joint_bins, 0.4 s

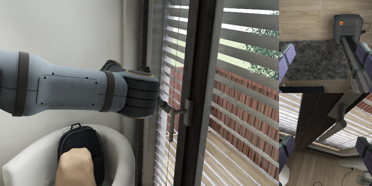R joints -6 79 93 29 -95 72, 394 -699 297, -11 -76 -64, -91 -18 37, 106. L joints 4 146 110 146 -78 11, 402 336 513, 0 0 -100, 0 -100 0, 106. Torso joints 794. Camera -402 -352 662, 90 -30 -33, -31 -95 3

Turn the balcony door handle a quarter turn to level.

116 90 131 54 133 181 255 128 128 128 128 128 128 255 128
